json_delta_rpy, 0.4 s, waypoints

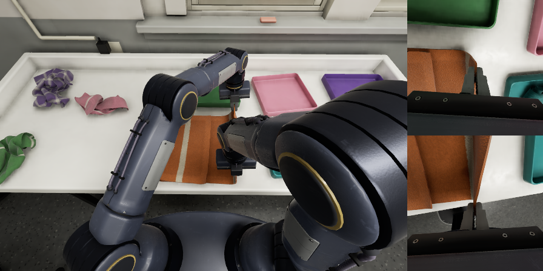R 296 -107 87, 0 -15 -99, -4 -99 15, 3. L 580 -126 86, -1 -13 -99, -4 -99 13, 3. Base. Head 0 56. Camera 44 0 681, 56 0 -83, 0 -100 0

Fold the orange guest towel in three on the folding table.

{"right": {"position": {"x": -0.2, "y": -2.0, "z": -0.1}, "grip": 0.00}, "left": {"position": {"x": -0.6, "y": -2.4, "z": -0.2}, "rotation": {"roll": -0.1, "pitch": 0.0, "yaw": -0.1}, "grip": 0.02}, "head": {"pan": -0.1, "tilt": 0.0}}
